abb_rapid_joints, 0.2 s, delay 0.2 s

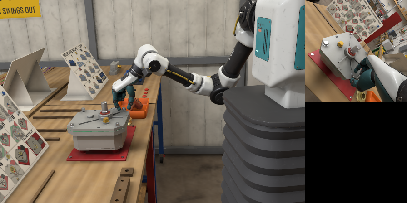R joints 7 29 117 20 -85 6, 459 -355 1020, 1 -13 -99, 100 5 0, 11, tips 15 28 124, 16 65 126, 7 43 72, -10 40 66, -22 40 58. Torso joints 462. Base. Camera 444 833 1442, -8 -94 -32, -99 10 -4
MoveAbsJ [7.4,28.7,117.4,20.2,-85.5,6.4], vmax, fine, tool0;
g_MoveTo 10.8;
Set_thumb [15.4,28.5,124.3];
Set_index [15.6,65.3,125.8];
Set_middle [6.6,43.3,71.9];
Set_ring [-9.6,40.3,65.6];
Set_little [-21.8,39.5,58.3];
Set_torso [461.9];
Set_base [0.0,0.0,0.0];

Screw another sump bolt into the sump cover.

MoveAbsJ [4.2,47.2,114.9,59.2,-71.5,-38.6], vmax, fine, tool0;
Set_thumb [15.5,28.6,124.3];
Set_index [15.9,65.5,125.7];
Set_middle [6.6,43.2,74.0];
Set_ring [-9.6,40.3,65.3];
Set_little [-21.6,39.5,58.4];
Set_base [-0.1,-0.1,0.0];
